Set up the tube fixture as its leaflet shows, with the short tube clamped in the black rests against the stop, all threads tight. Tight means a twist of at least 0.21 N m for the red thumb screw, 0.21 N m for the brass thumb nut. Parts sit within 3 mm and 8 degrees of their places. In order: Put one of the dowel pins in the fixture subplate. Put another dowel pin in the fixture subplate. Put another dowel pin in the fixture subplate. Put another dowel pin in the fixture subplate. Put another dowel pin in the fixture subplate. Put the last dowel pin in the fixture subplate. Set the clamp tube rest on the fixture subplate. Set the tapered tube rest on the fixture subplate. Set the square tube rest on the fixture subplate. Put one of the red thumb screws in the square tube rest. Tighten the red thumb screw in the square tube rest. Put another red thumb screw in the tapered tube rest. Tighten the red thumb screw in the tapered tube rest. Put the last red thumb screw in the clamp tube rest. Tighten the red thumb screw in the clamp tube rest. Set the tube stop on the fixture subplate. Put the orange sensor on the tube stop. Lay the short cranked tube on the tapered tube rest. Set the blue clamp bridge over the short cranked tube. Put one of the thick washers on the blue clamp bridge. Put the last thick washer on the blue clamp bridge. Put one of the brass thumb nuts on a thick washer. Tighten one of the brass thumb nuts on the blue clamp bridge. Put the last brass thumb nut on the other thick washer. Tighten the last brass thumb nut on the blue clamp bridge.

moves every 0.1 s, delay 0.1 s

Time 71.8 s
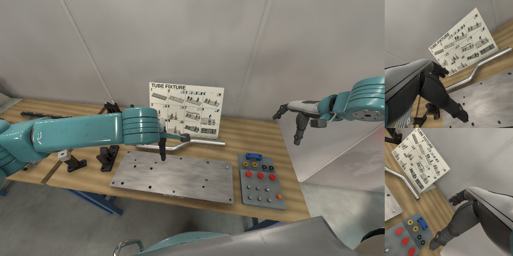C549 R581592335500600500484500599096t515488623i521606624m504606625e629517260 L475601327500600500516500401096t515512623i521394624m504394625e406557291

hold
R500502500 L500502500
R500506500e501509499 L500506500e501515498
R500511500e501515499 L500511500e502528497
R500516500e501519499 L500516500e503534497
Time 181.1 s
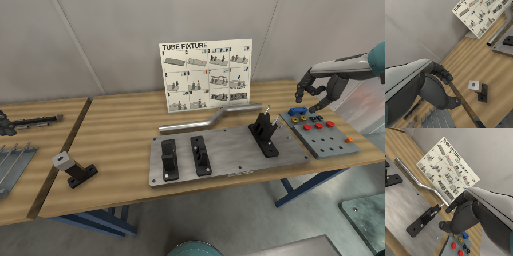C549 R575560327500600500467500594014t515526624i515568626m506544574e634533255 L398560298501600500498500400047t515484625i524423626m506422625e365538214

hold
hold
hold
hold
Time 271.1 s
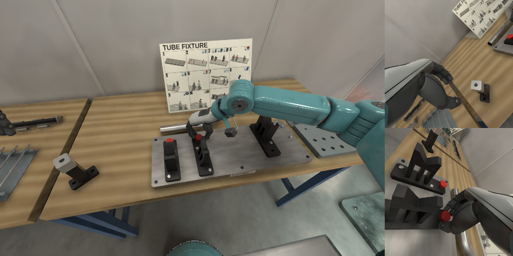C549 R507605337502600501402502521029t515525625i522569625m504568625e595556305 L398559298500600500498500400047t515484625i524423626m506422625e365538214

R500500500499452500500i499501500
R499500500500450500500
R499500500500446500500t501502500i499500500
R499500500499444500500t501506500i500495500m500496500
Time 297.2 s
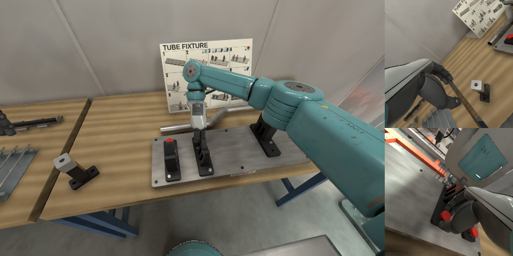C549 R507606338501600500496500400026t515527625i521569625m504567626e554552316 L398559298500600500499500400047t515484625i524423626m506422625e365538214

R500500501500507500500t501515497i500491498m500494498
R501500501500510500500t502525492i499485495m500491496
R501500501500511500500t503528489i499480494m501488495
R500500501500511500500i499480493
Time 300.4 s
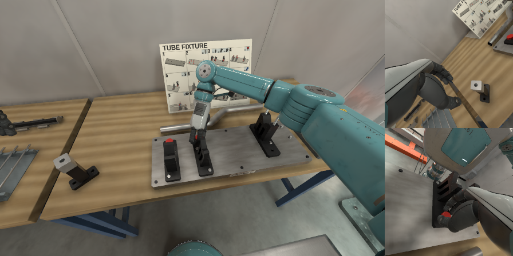C549 R507607337500600500478500402028t520528623i524569625m504573626e557553315 L398560298500600500499500400047t515484625i524423626m506422625e365538214

R498498502t497499501m500494500
R500499503500501500500i499500500m500494500
R499500502500504500500t500506499i499494499m500497499
R499500502500507500500t501519495i499486496m500493497
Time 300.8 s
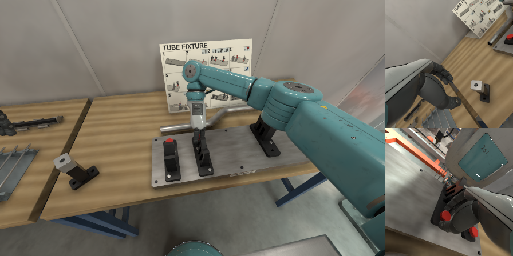C549 R507606338501600500495500400026t515526625i521569626m504567626e554552316 L398559298500600500498500400047t515484625i524423626m506422625e365538214

R500500501500509500500t503529490i499479493m501490495
R500500501500511500500t503528488i499476491m501488495
R500500501501511500500
R500499502501511500500
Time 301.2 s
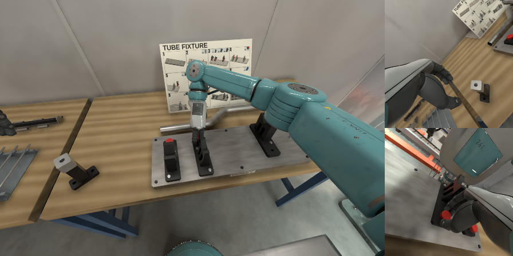C549 R507606338501600500483500402019t514532624i522567626m504566626e557553316 L398559298500600500498500400047t515484625i524423626m506422625e365538214

R500499502500512501500t505527489i498478492
R499499502500512501500t506527489m500487495
R499499502500511500500
R499499502501511500500t509527489
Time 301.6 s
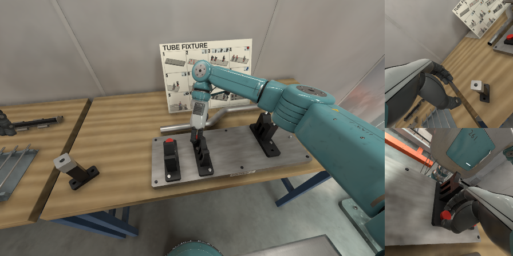C549 R507606338501600500467500405019t512533623i522567626m504566626e562554315 L398559298500600500498500400047t515484625i524423626m506422625e365538214

R499499502501512501500e513498500
R499499502501512501500
R499499502500512501500
R498499502500513500500t513527489
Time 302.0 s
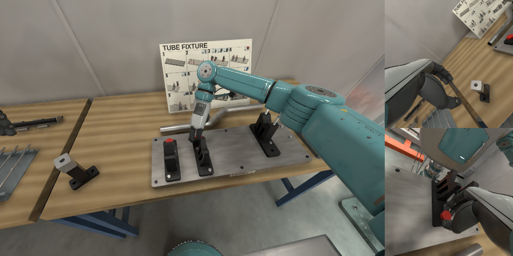C549 R507607338501600500454501411018t510533623i523566625m503566626e566554315 L398559298500600500498500400047t515484625i524423626m506422625e365538214

R498499503501513500500
R498499503501512501500
R499499503501513501500t516527489
R499499503501513501500
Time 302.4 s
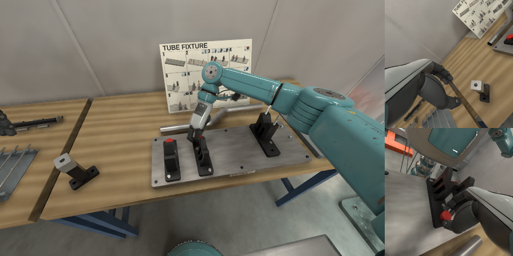C549 R507607338502600500440501420017t508533623i523565625m504566626e571555314 L398559298500600500498500400047t515484625i524423626m506422625e365538214

R499499503501512501500t518528488i496479492
R499499503500509500500
Rm501491496
hold
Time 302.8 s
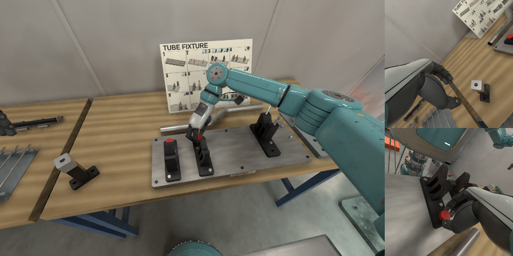C549 R507606338501600500430501429017t510533623i522566626m504563625e575556313 L398560298500600500499500400047t515484625i524423626m506422625e365538214

Rt518529487
Rt513522492i500482494m500495498
Rt504508498i500494499m500499500
Rt498499500i501500500m500502501
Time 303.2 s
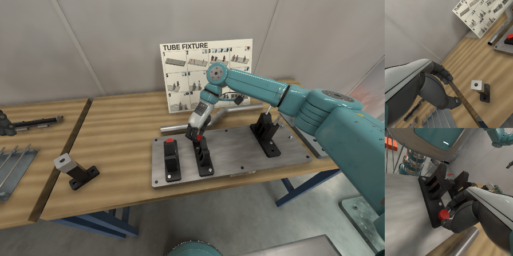C549 R507606338501600500429501429017t512533623i521568626m504561624e575556313 L398560298500600500499500400047t515484625i524423626m506422625e365538214

Rt499498500i499501500m500503501
R502497500t500498500i499501500m500503500
R502485500500503500500t500497500i499501500
R504471501500506500500t501493500i500504499m500505499
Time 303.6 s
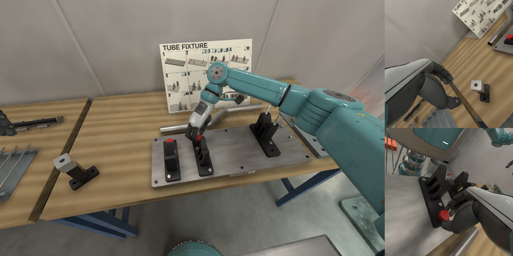C549 R507605338501600500428501430023t511531623i521571626m504566625e575555313 L398560298500600500498500400047t515484625i524423626m506422625e365538214

R513460502500511500500t502489501i500507499m500509500e522480498
R524456503500516500500t503491501i501504500e533477494
R535459505500519500500t503495501i501500500
R542465506500520501500t502498500
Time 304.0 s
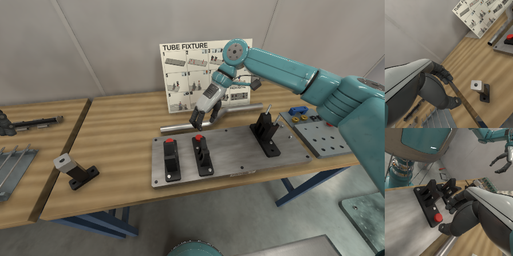C549 R515588339501600501416501445039t513521624i521576626m504574625e584548312 L398560298500600500498500400047t515484625i524423626m506422625e365538214

R547473507500519501500
R551478508499519500500
R553482509499519500500e537490475
R553486509500519500500t501500500e534489474
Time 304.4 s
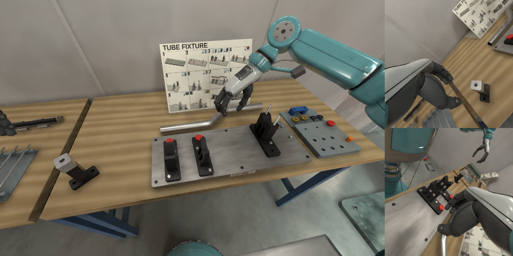C549 R535577342501600500404501472040t514520624i522574625m504575625e602543303 L398560298500600500498500400047t515484625i524423626m506422625e365538214

R554489508500519500500
R555492508500519500500
R555494509500519500500
R555496509500519500500
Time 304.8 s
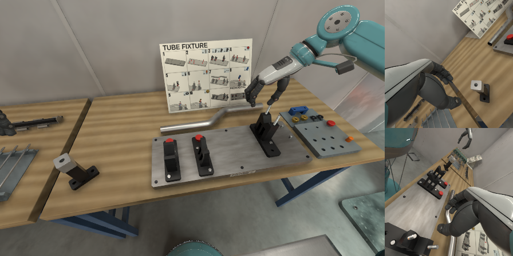C549 R559572346500600500400500500040t515519624i522574625m504575625e616540291 L398559298500600500498500400047t515484625i524423626m506422625e365538214

R555498509500518499500
R555500509500519499500
R555502509500519500500
R555504509500519500500
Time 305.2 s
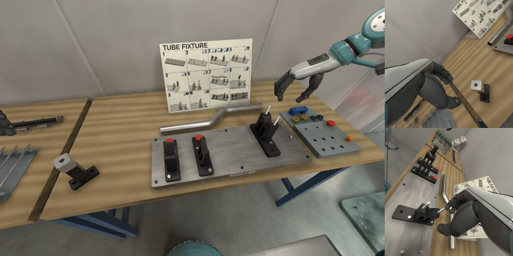C549 R586572350500600500405500532040t515519624i522574625m504575625e625539278 L398559298500600500498500400047t515484625i524423626m506422625e365538214

R555506508500519500500
R554507508500519500500
R554510509500519499500
R553512509500519499500
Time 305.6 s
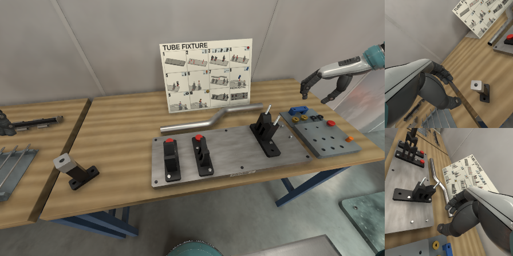C549 R607574352499600500416500554040t515519624i522574625m504575625e627539273 L398559298500600500498500400047t515484625i524423626m506422625e365538214

R553515509500519499500e502497496
R552519508500519499500e500499499
R550523508501519499500
R547528508501519500500
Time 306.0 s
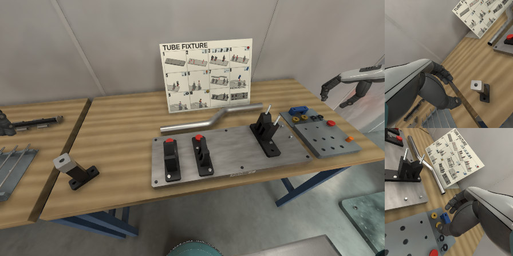C549 R630581356500600500435500576040t515519624i522574625m504575625e628539272 L398559298500600500498500400047t515484625i524423626m506422625e365538214

R542534507501519500500
R535539506500519499500
R524540505500517499500
R512535503500513499500
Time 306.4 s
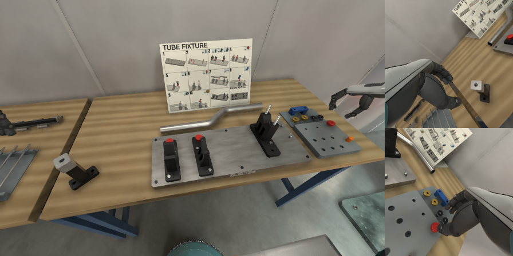C549 R647596358500600500459500591040t515519624i522574625m504575625e626543275 L398559298500600500498500400047t515484625i524423626m506422625e365538214

R504522502500507499500
hold
hold
hold
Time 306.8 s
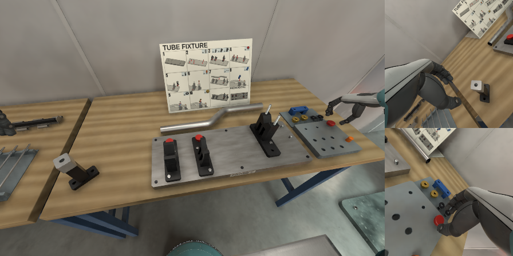C549 R649604359500600500467500594040t515519624i522574625m504575625e626546275 L398559298500600500499500400047t515484625i524423626m506422625e365538214

R499506499
R499513498501500501500t500503500i500497500m500498500
R499515498t500505500i500495500m500496500
R500514499i500495500m500496500
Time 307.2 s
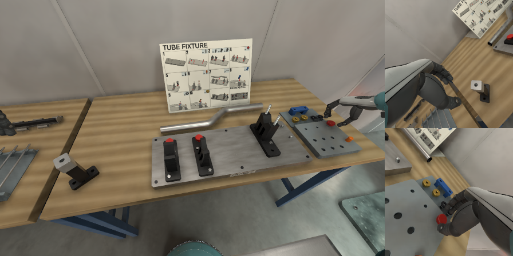C549 R648608358500600501467499594035t515522624i522572626m504573625e626547275 L398559298500600500498500400047t515484625i524423626m506422625e365538214

R500509500t500504500i500495500m500496500
Rt500504500i500495500m500496500
Rt500504500i500495500m500496500
Rt500504500i500494500m500496500
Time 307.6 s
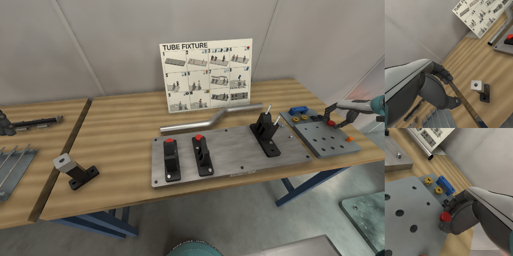C549 R648610358500600501467499594026t515526624i521566626m504568625e626548275 L398559298500600500498500400047t515484625i524423626m506422625e365538214

Rt500499500i500497500m500496500
Ri499500500m500496501
Rm500496500
Rm500498500
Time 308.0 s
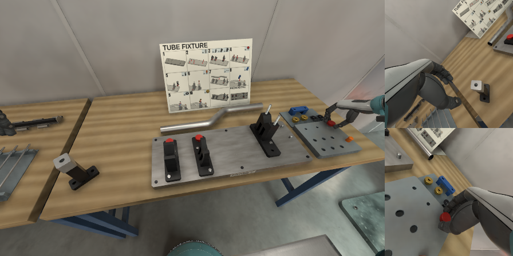C549 R648610358500600501467499594024t515525625i521565626m504564626e626548275 L398559298500600500499500400047t515484625i524423626m506422625e365538214

R500499500t500506499i500495499m500499499
R500490500t500508498i500493498
R498479499500499500500t500506499i500495499
R489468495500494500500t500506499i500495499
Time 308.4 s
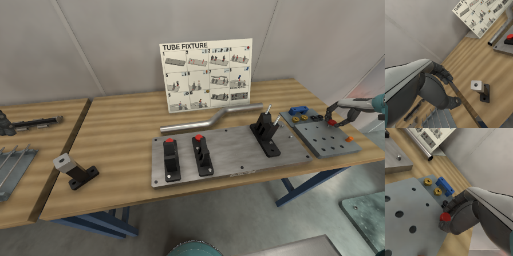C549 R648608358500600501467499594022t515526624i521563626m504564625e626547275 L398559298500600500499500400047t515484625i524423626m506422625e365538214

R478462490500487500500t501507499m501498499
R471461486500484500500t501508498i500494498
R466464484500483500500t501509498i500493498m500497499
R464466483500482500500t501510498
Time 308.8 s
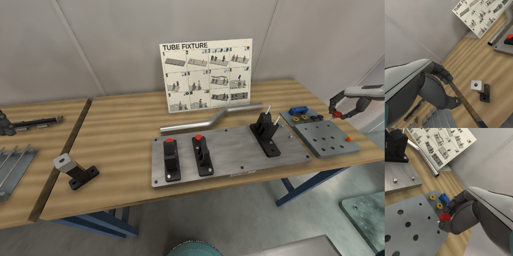C549 R638592354500600501450499587021t515527624i521563626m504564625e630542268 L398559298500600500499500400047t515484625i524423626m506422625e365538214

R462467483500482501500t501511498i499493498
R461468482499482501500
R460470482499481500500
R459472482500481501500
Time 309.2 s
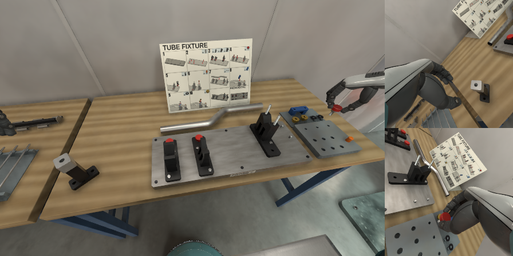C549 R620576345501600501426500568021t515527624i521563626m504563625e632538261 L398559298500600500499500400047t515484625i524423626m506422625e365538214

R458475481500482501500
R456478480500482501500
R455481479499482501500
R453488479499482501500
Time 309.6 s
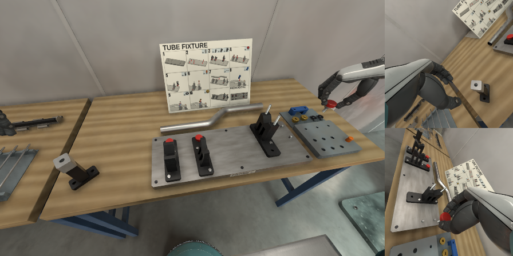C549 R601567337500600501411500546021t515527624i521563626m504563625e632536260 L398559298500600500499500400047t515484625i524423626m506422625e365538214

R452496479500482501500
R455508480500482501500
R459520481499482501500
R466534485499482501500
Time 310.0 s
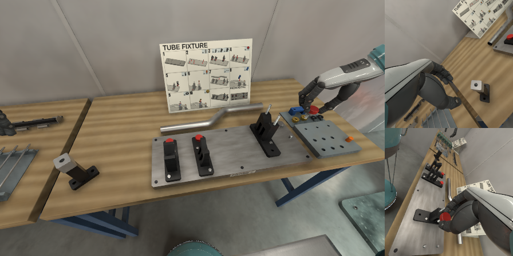C549 R584568330500600501403499524021t515527625i521563626m504563625e632537262 L398559298500600500499500400047t515484625i524423626m506422625e365538214

R474543489500482501500
R483548493500482501500e497507510
R491549496500483500500e496507513
R495543498500486500500
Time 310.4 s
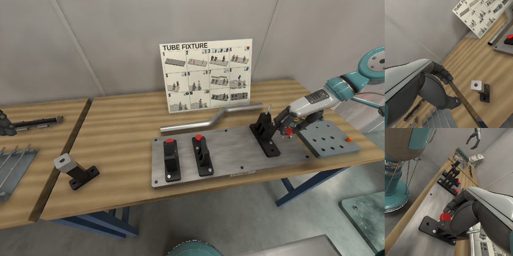C549 R574587325499600501400499497021t515527625i521563626m504563625e631540265 L398560298500600500498500400047t515484625i524423626m506422625e365538214

R498535499500489500500
R500520500500494500500
Rt501507498i500494498
hold
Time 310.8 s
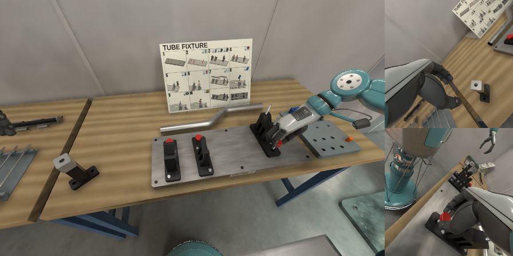C549 R573599325499600500401499484021t515527625i521563626m504563625e629543270 L398559298500600500499500400047t515484625i524423626m506422625e365538214

Rm501498499
hold
hold
R499500499499500499500
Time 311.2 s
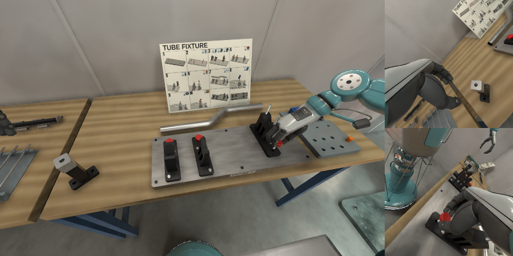C549 R573599325499600500401499484021t515526624i521563625m504563625e629543270 L398559298500600500499500400047t515484625i524423626m506422625e365538214

R499502498498500497500
R499506498
R499510499
R499512500
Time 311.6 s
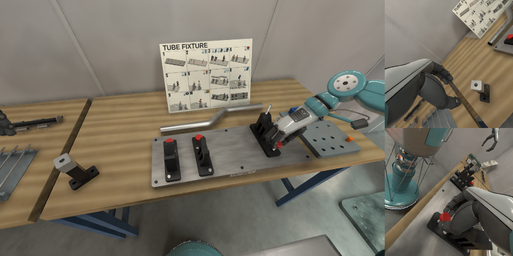C549 R573602324501600499401501484021t515526624i521563625m505563625e628544271 L398559298500600500498500400047t515484625i524423626m506422625e365538214

R500511501
R500507500
R500503500
hold
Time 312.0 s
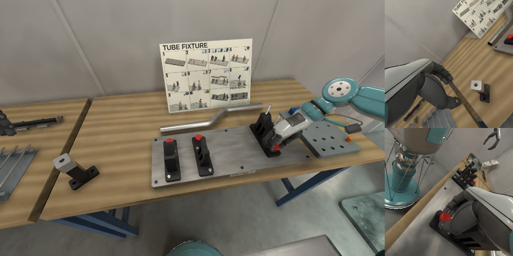C549 R573605324501600499401501484022t515526624i521563625m505563625e628544271 L398559298500600500498500400047t515484625i524423626m506422625e365538214

hold
R501499500500503500500t502510498
R500499500500508500500t502513497i499492498m500497499
R500500500501522500500t502514496i499490497m500496498
